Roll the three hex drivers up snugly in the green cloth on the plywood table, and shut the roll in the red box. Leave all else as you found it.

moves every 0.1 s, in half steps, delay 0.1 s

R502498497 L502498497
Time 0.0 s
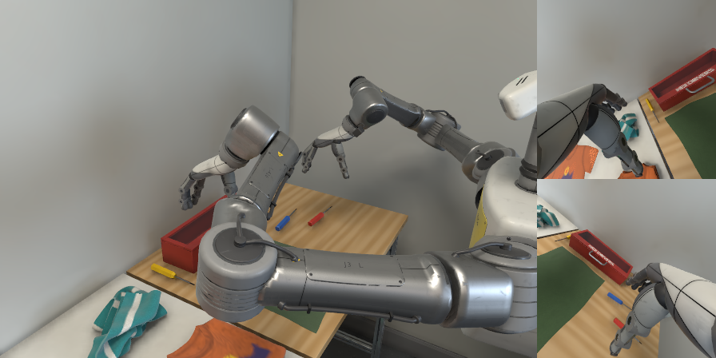C525 R543633544500600500410500544104t509490633i525612635m507613635r489613631e635612577 L471621467500600500590500457104t509510633i525388635m507387635r489387631e492591368

R502496497 L501496498
R501488498e496492500 L501488498e499492502
R501478498e496482500 L502478497e499482502
R502468497e496472500 L502468497e499472502
R502460497e496466500 L502460497e499464502
R502452497e496458500 L502452497e500458504
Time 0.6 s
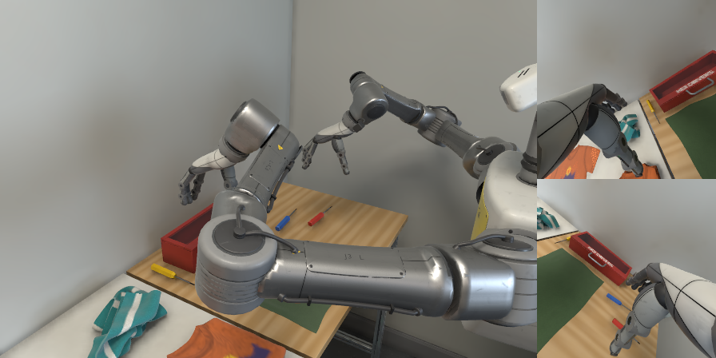C525 R543629544500600500410500544104t509490633i525612635m507613635r489613631e635607577 L471617467500600500590500457104t509510633i525388635m507387635r489387631e492587368

R502446497e493454501 L502446497e500456504
R501448498e493456501 L499448497e500456504
R501454498e496460500 L499454497e501458503
R501460498e496468500 L502462497e500466504
R501462498e494468499 L502464497e499468502
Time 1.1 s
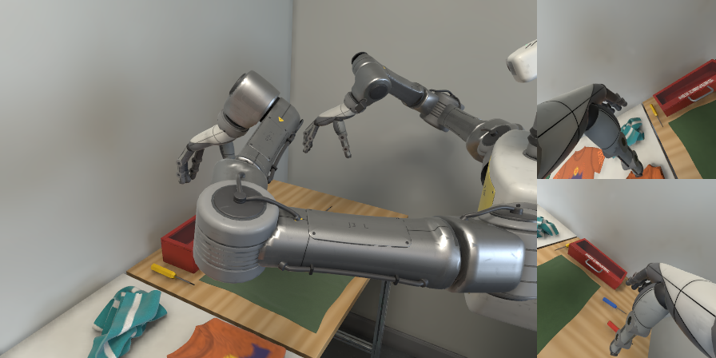C525 R543616544500600500410500544104t509490633i525612635m507613635r489613631e635595577 L471604467500600500590500457104t509510633i525388635m507387635r489387631e492575368

R500460496e496464500 L502462497e499464502
R502456497e496460500 L502458497e499462502
R502458497e496462500 L502458497e500462504
R502460497e496466500 L501460498e500466504
R501464498e496470500 L501464498e498468503
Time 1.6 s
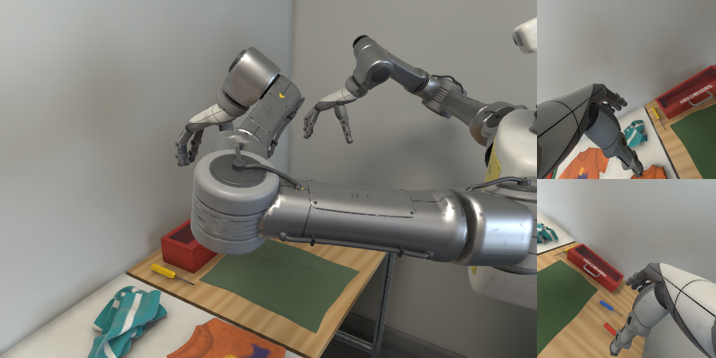C525 R543606544500600500410500544104t509490633i525612635m507613635r489613631e635584577 L471594467500600500590500457104t509510633i525388635m507387635r489387631e492564368

R501460498e496466500 L502462497e499464502
R502458497e496462500 L502458497e499462502
R502456497e496460500 L502456497e500460504
R502458497e496462500 L502458497e499462502
R502456497e494462499 L502458497e499462502
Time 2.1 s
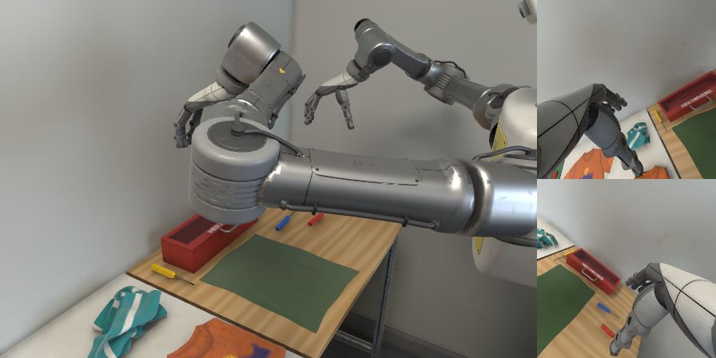C525 R543595544500600500410500544104t509490633i525612635m507613635r489613631e635574577 L471583467500600500590500457104t509510633i525388635m507387635r489387631e492553368

R499456497e494460499 L502456497e499460502
R499454497e496458500 L501452498e500458504
R502454497e496460500 L499454497e500458504
R504454498e496460500 L502456497e499460502
R502458497e496460500 L502458497e499460502
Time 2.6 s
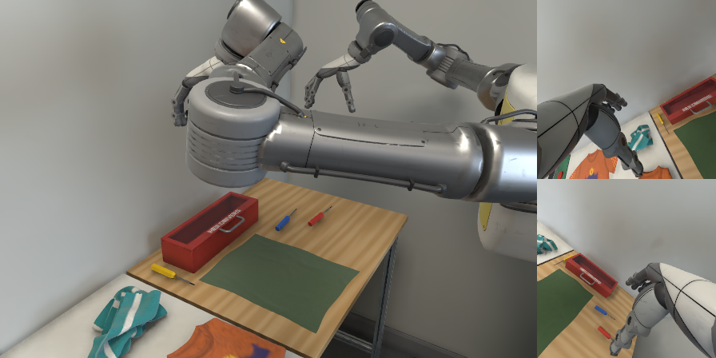C525 R543583544500600500410500544104t509490633i525612635m507613635r489613631e635562577 L471571467500600500590500457104t509510633i525388635m507387635r489387631e492542368

R502462497e496464500 L502462497e499462502
R502472497e498472499 L502472497e499472502
R502482497e496482500 L502482497e498484499
hold
hold
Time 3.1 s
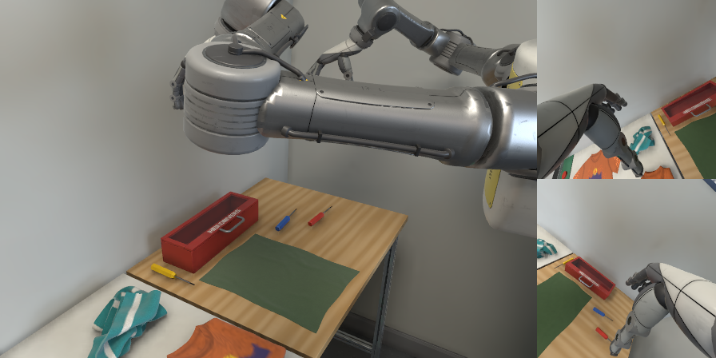C525 R543574544500600500410500544104t509490633i525612635m507613635r489613631e636553577 L471562467500600500590500456104t509510633i525388635m507387635r489387631e492532368

hold
hold
R502496497
hold
B505498498
B515494494
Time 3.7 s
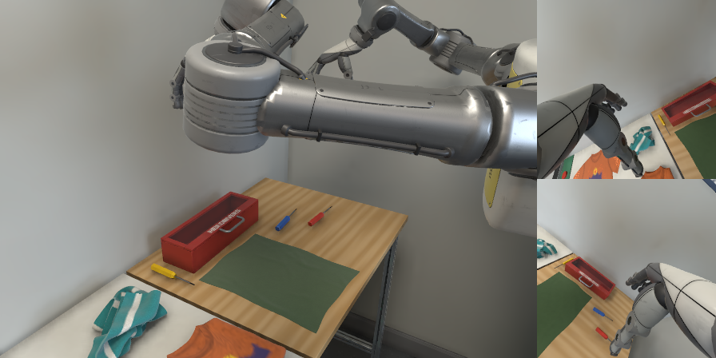C525 R543574544500600500410500544104t509490633i525612635m507613635r489613631e636552577 L471562467500600500590500457104t509510633i525388635m507387635r489387631e492532368

B525489490
B533486487
B539483484
B542481482
L506494497 B544481482
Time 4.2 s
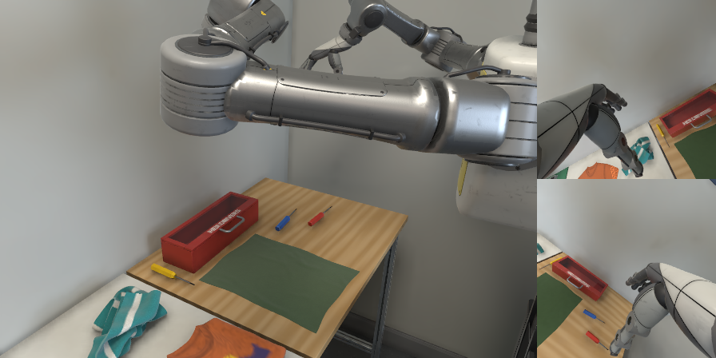C525 R537574559500600500412500547104t509490633i525612635m507613635r489613631e631553589 L462563485501600500588499453104t509510633i525388635m507387635r489387631e480533386

B543481482
B538483484
B533486486
B525489489
B515493494
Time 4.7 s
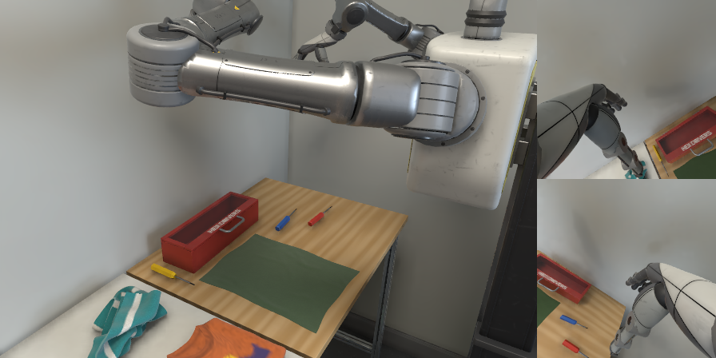C525 R532574582500600500415500552104t509490633i525612635m507613635r489613631e628552607 L453562513500600499585499448104t509510633i525388635m507387635r489387631e463532413

hold
hold
hold
hold
hold
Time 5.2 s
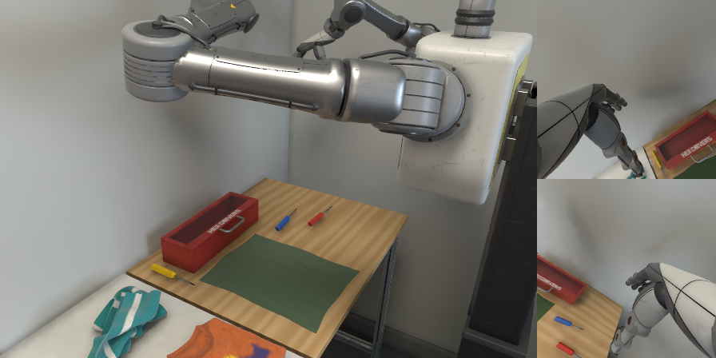C525 R532574587500600500416500554104t509490633i525612635m507613635r489613631e627552610 L451562519500600500584500446104t509510633i525388635m507387635r489387631e460532418

hold
hold
hold
hold
hold
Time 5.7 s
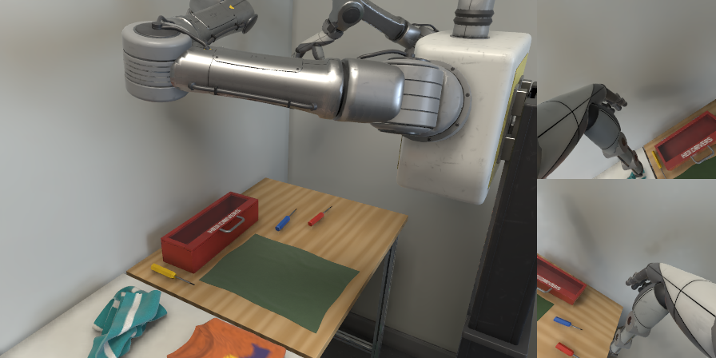C525 R531574588500600500416500554104t509490633i525612635m507613635r489613631e627552610 L451562520500600499584499446104t509510633i525388635m507387635r489387631e460532419

hold
L498506499
L496516495
L495528493501502498500e496532491
L494542487502504497500e495550488
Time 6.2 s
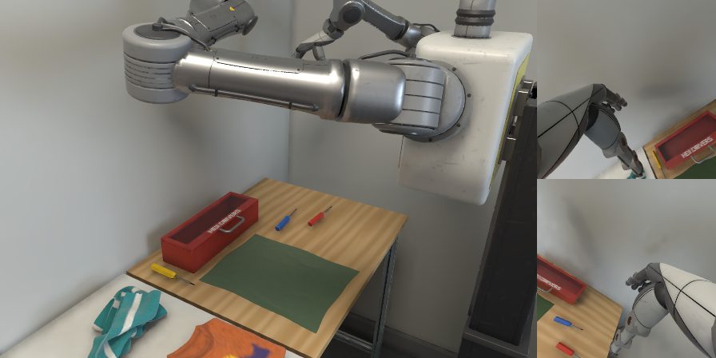C525 R531574588500600500416500554104t509490633i525612635m507613635r489613631e627553610 L450564519500600500584500446104t509510633i525388635m507387635r489387631e460533418

L491556483e494562485
Re496500500 L489568480502502497500e497570480
L489580475505504496500e501582473
L490592469e506590469
L491596463504502498500e513598461
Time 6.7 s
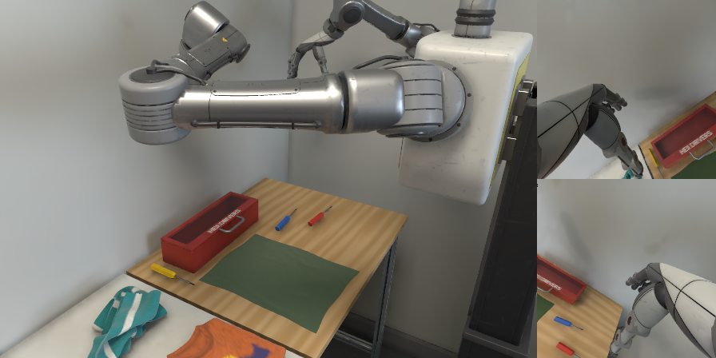C525 R531574588500600500416500554104t509490633i525612635m507613635r489613631e627552610 L448581516504600502583498444104t509510633i525388635m507387635r489387631e459550413

L497602457505502496500e519602454
L499608449504502498500e528602447
L503608442504502498500e537602443
L507608435e546600439
L513608429503498499500e555596435
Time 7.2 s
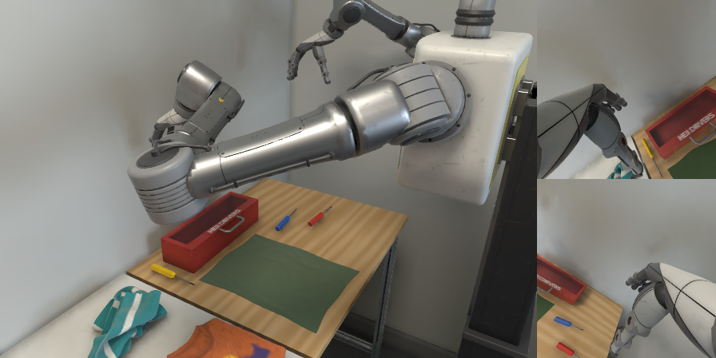C525 R531574588500600500416500554104t509490633i525612635m507613635r489613631e627552610 L447609504506600505581498442104t509510633i525388635m507387635r489387631e466577398

L517604425502498501500e562588432
L522596421499498502500e568580433
L526590418499496502500e572572433
L529582417498496503500e574560434
L530574418495496504500e574550439
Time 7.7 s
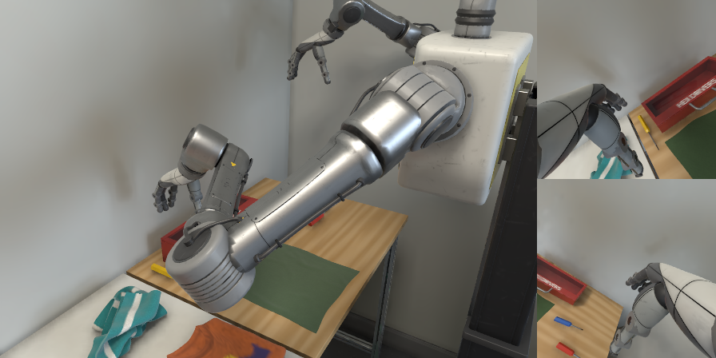C525 R531574588500600500416500554104t509490633i525612635m507613635r489613631e627552610 L451637483506600506582499443104t509510633i525388635m507387635r489387631e484601378

L531564421495496504500e572540442
L530554427495498504500e568530449
L528546435495498504500e562522455
L527536444496498502500e553516463
L523528451495498502500e545512470
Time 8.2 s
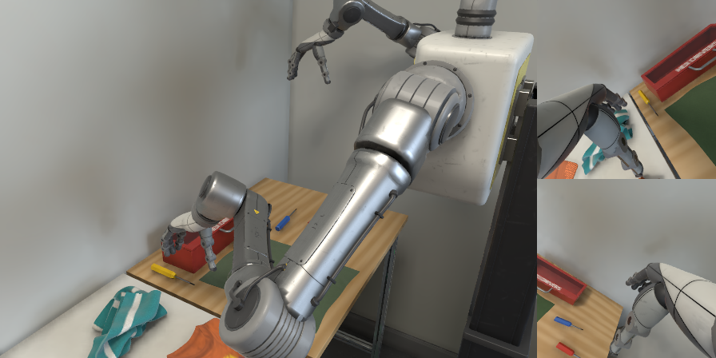C525 R531574588500600500416500554104t509490633i525612635m507613635r489613631e627552610 L459654463502600503584500446104t509510633i525388635m507387635r489387631e504610362

L519520462e533508478
L513514473496498502500
L507506483
hold
hold
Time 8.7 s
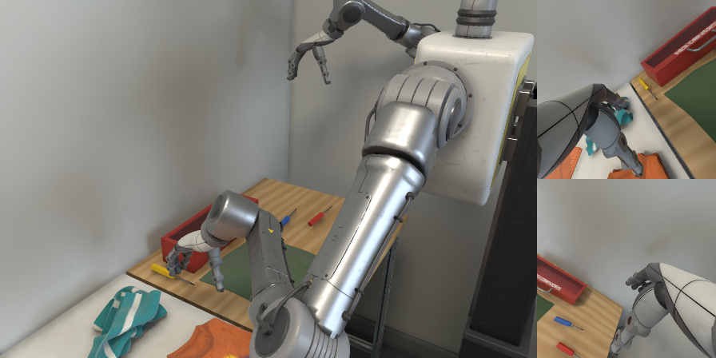C525 R531574588500600500416500554104t509490633i525612635m507613635r489613631e627553610 L463659454500600500585500447104t509510633i525388635m507387635r489387631e513612355

hold
hold
hold
L503498499
hold
L503498499
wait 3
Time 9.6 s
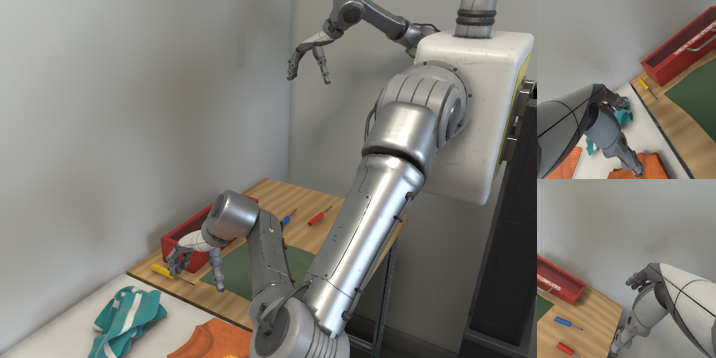C525 R531574588500600500416500554104t509490633i525612635m507613635r489613631e627553610 L464659454500600499585500447104t509510633i525388635m507387635r489387631e513612356

R499500493497500501500
R495506484490502506500
R488510468479504509500e500512500
R483514453468504512500e497514498
R477516439457508515500e503520499
R475514426444512517500e504528498
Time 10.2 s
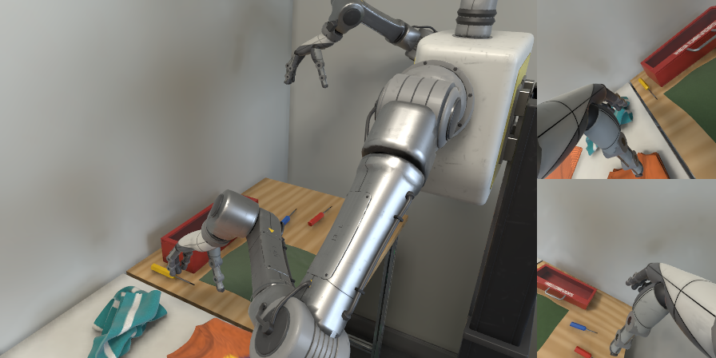C525 R529576582496599489417503555104t509490633i525612635m507613635r489613631e627555610 L464659454500600499585500447104t509510633i525388635m507387635r489387631e513612356

R473508414433516517500e502534497
R473498406419522516500e501540494
R473484406405528513500e507544492
R473470414392532508500e512548491
R471456430379538503500e514554487
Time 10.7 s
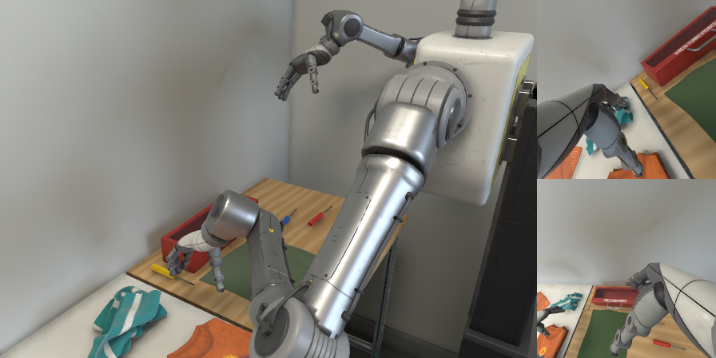C525 R520576555474567430425532558104t509490633i525612635m506613635r489613631e627563609 L464659453500600499585500447104t509510633i525388635m507387635r489387631e513612356

R468444454368544494500e515558486
R467442486359548485500e519562483
R465454517354548477500e518562480
R464478546349548470500e518564476
R466506573345548465500e519568471
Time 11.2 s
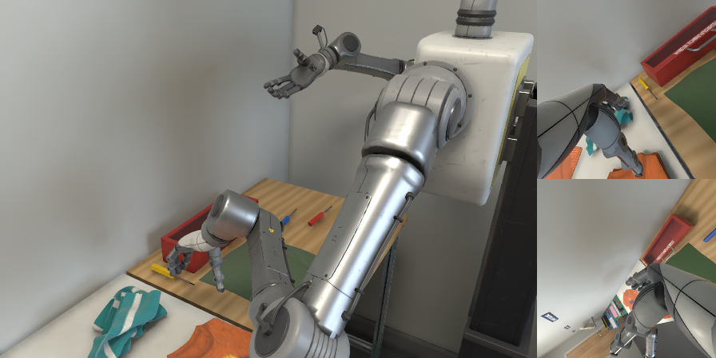C525 R509558547440469427449586505104t509490633i525612635m506613635r489613631e632577605 L464659453500600500585500447104t509510633i525388635m507387635r489387631e513612356

R469538591340548462500
R478576600339548459500
R490612602343550461500
R503644596344552462500e524562461
R519668580352554464500e523554463
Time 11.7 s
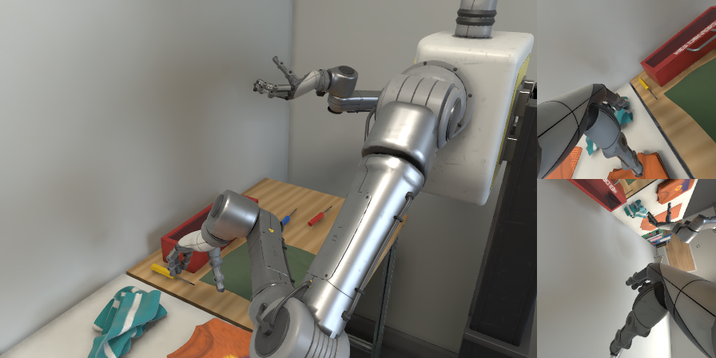C525 R500573576412465532456536417104t509490633i525612635m506613635r489613631e638594597 L464659454500600500585500447104t509510633i525388635m507387635r489387631e513612356

R537682560360560467500e525548464
R554690538368562469500e526544462
R567688515379564470500e526540462
R575678497393564469500e522536464
R580662481408562471500e520532468
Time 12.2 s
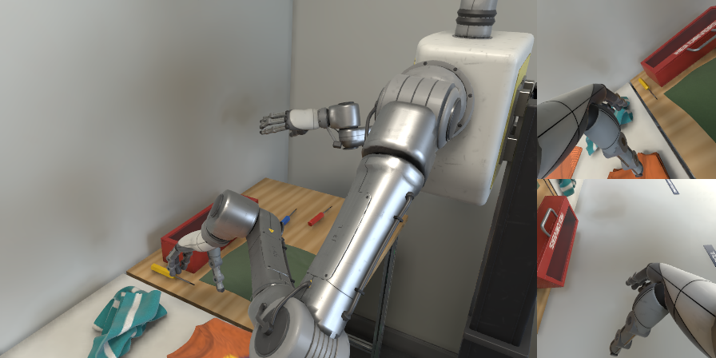C525 R511625592445560558416462461104t509490633i525612635m506613635r489613631e646607587 L464659454500600500585500447104t509510633i525388635m507387635r489387631e513612356

R582642469421560473500e520526470
R581620463434556474500e518522473 L501498498
R573602461447548477500e513518477
R562580464459540479500e508516482
R552560470469532482500e506512485
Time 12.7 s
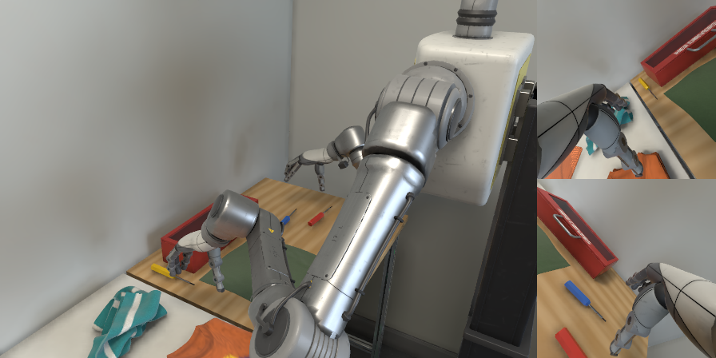C525 R534664582486597517408481533104t509490633i525612635m506613635r489613631e652614578 L464659453500600500585500447104t509510633i525388635m507387635r489387631e513612356

R538540478480524486500e503508490
R522522485489514491500e500504496
hold
hold
R502498501
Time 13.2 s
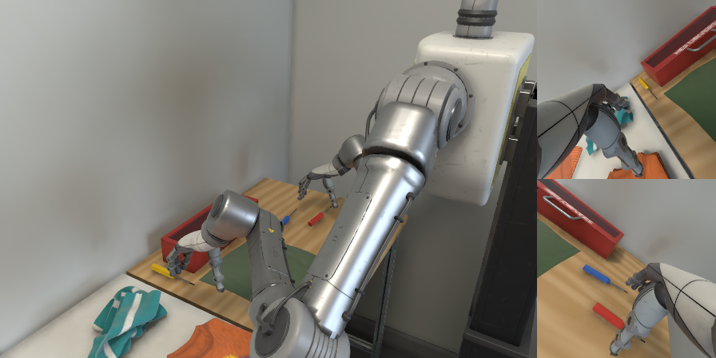C525 R543674577498600501415497552104t509490633i525612635m506613635r489613631e653616576 L464659453500600500585500447104t509510633i525388635m507387635r489387631e513612356

hold
R503498499
hold
hold
R503496499
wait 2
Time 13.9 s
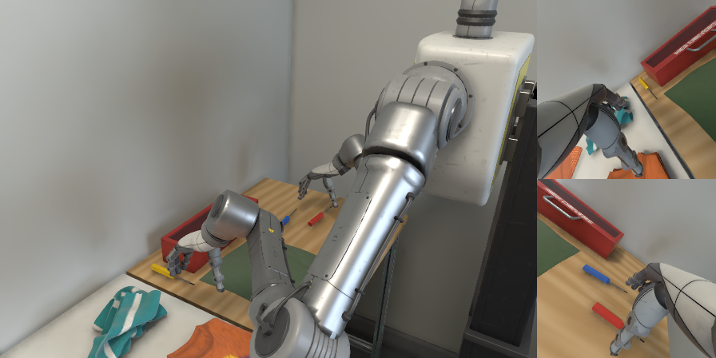C525 R543674577498600501414497552104t509490633i525612635m506613635r489613631e653615576 L464659453500600500585500447104t509510633i525388635m507387635r489387631e513612356

hold
R503506499t500503501i500497501m500497500r500497500
R502512497t501506501i500494501m500493500r500493500
R502514497t501509500i500491500m500491500r500491500
R501512498t502510500i500490499m500490500r500490500
R501512498500502500500t502509499i500491499m500490500r500490500
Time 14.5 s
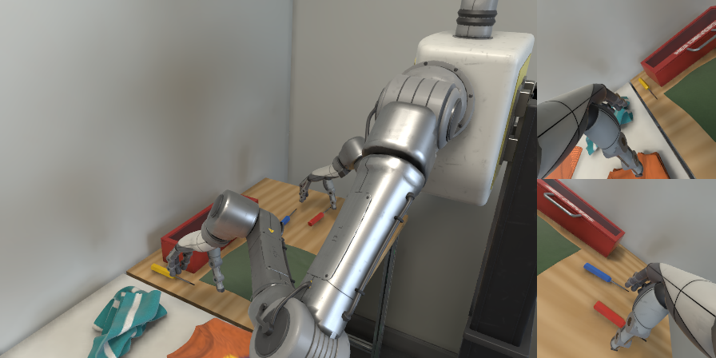C525 R543676577498600502414498552092t510497634i525605636m506606635r489606631e654616575 L464659453500600500585500447104t509510633i525388635m507387635r489387631e513612356

R502514497t502509500i500491500m500489500r500490500
R502514497t502510500i500490500m500489500r500490500
R503514499t502510500i500490500m500489500r500489500
R503514499t502511500i500490500m500490500r500489500
R501514498t500500501i500499500m500499500r500494500
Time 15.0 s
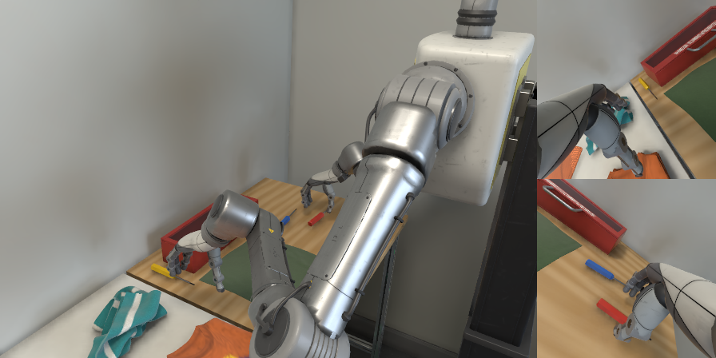C525 R543680576498600501415498552060t512512634i525589635m506589635r489589631e653618573 L464659453500600500585500447104t509510633i525388635m507387635r489387631e513612356

R502514497t500510499i500494499m500498499r500495500
R504516498t500499500i500499500m500498500r500499500
R503522499500502500500t500503500i500495500m500495500r500498500
R501526498i500500501m500499500
R501528498t501517497i500492499m500497499
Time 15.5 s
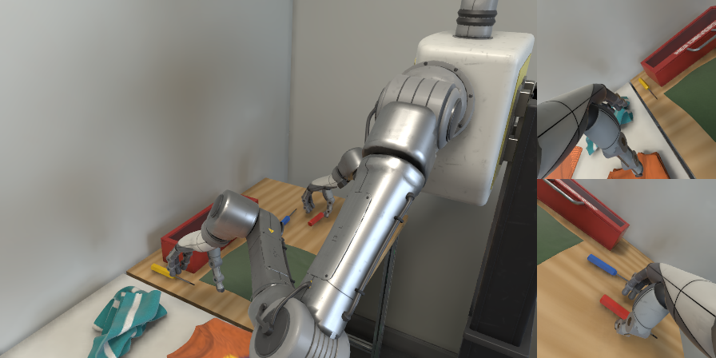C525 R543684576498600501415498553047t513519634i525583635m506583635r489582631e653620570 L464659453500600500585500447104t509510633i525388635m507387635r489387631e513612356

R503526499t500501500i500499500m500499500r500499500
R503516499t500502500i500498500
Rt499494501i500502501m500499501
hold
Rt499496500i500501500
